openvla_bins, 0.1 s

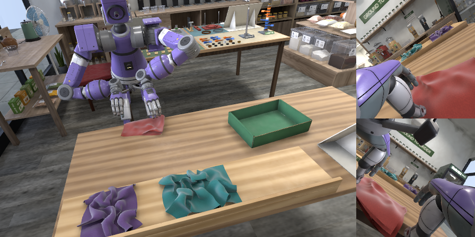R -300 -24 1151, 20 97 -12, 11 -15 -98, 61, tips 14 9 124, 21 85 125, 4 85 125, -13 86 122. L -131 -20 1130, 19 95 25, -33 -18 93, 46, tips 15 -16 125, 21 -77 125, 4 -77 126, -13 -78 122. Base. Camera 658, -7 -82 -57

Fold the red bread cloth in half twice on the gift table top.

136 130 130 128 128 128 164 128 128 128 128 128 128 128 128 128 128 128 128 133 124 133 120 139 131 119 128 128 128 128 128 128 128 128 128 128 128 128 128 128 128
